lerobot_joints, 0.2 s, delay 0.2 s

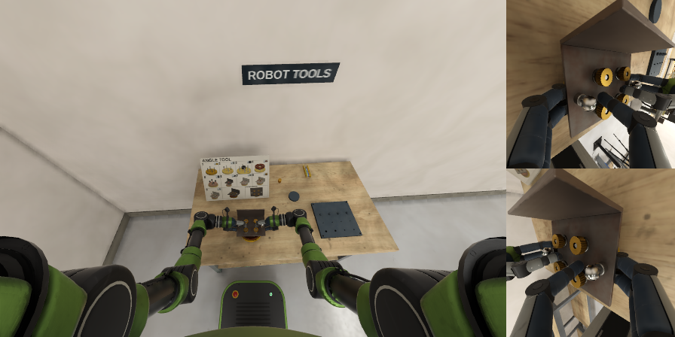R joints 2 7 53 80 -88 56, 444 -36 68, 3 65 -76, 5 -76 -65, 24, tips 0 -18 145, 12 24 148, -12 20 147. L joints 7 5 56 80 -89 56, 443 63 67, 8 -65 -76, -2 -76 65, 25, tips 0 19 145, 12 -25 148, -12 -21 147. Torso joints 844. Base. Head 0 52. Camera 112 0 1023, 62 0 -79, 0 -100 0
{"right_j1.pos": 2.3, "right_j2.pos": 6.8, "right_j3.pos": 53.0, "right_j4.pos": 80.4, "right_j5.pos": -87.9, "right_j6.pos": 56.2, "right_grip.pos": 19, "right_thumb_x.pos": 0.0, "right_thumb_y.pos": -18.4, "right_thumb_z.pos": 145.3, "right_index_x.pos": 11.5, "right_index_y.pos": 24.3, "right_index_z.pos": 148.3, "right_middle_x.pos": -11.5, "right_middle_y.pos": 20.3, "right_middle_z.pos": 146.9, "left_j1.pos": 6.6, "left_j2.pos": 4.7, "left_j3.pos": 55.6, "left_j4.pos": 79.7, "left_j5.pos": -88.8, "left_j6.pos": 55.6, "left_grip.pos": 20, "left_thumb_x.pos": 0.0, "left_thumb_y.pos": 18.8, "left_thumb_z.pos": 145.0, "left_index_x.pos": 11.5, "left_index_y.pos": -25.3, "left_index_z.pos": 148.1, "left_middle_x.pos": -11.5, "left_middle_y.pos": -21.0, "left_middle_z.pos": 147.1, "t1.pos": 843.8, "forward.pos": 0.0, "left.pos": 0.0, "turn_left.pos": 0.0, "pan.pos": 0.0, "tilt.pos": 51.6}

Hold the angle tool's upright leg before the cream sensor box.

{"right_j1.pos": 1.4, "right_j2.pos": 3.0, "right_j3.pos": 60.9, "right_j4.pos": 78.1, "right_j5.pos": -85.2, "right_j6.pos": 57.5, "right_grip.pos": 0, "right_thumb_x.pos": 0.0, "right_thumb_y.pos": -3.3, "right_thumb_z.pos": 139.1, "right_index_x.pos": 11.5, "right_index_y.pos": 6.4, "right_index_z.pos": 141.9, "right_middle_x.pos": -11.5, "right_middle_y.pos": 6.1, "right_middle_z.pos": 142.2, "left_j1.pos": 5.9, "left_j2.pos": 1.0, "left_j3.pos": 63.4, "left_j4.pos": 77.8, "left_j5.pos": -86.6, "left_j6.pos": 56.6, "left_grip.pos": 0, "left_thumb_x.pos": 0.0, "left_thumb_y.pos": -0.7, "left_thumb_z.pos": 137.4, "left_index_x.pos": 11.5, "left_index_y.pos": -2.5, "left_index_z.pos": 140.4, "left_middle_x.pos": -11.5, "left_middle_y.pos": -3.4, "left_middle_z.pos": 141.4, "t1.pos": 844.6, "forward.pos": -0.1, "left.pos": 0.0, "turn_left.pos": 0.0, "pan.pos": 0.0, "tilt.pos": 51.6}
